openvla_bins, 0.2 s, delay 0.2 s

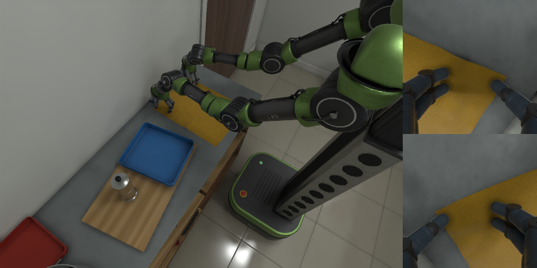R -66 -305 1310, -3 53 85, 63 67 -40, 55, tips 0 -37 145, 12 35 147, -12 35 147. L -201 -136 1200, -3 52 85, -96 -24 12, 55, tips 0 36 146, 12 -36 147, -12 -35 147. Base. Camera 978, 4 -52 -85

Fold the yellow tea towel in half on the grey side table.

129 128 127 128 128 128 86 128 135 127 128 122 127 128 122 127 129 129 129 128 128 128 86 128 122 126 128 133 127 128 133 127 128 128 128
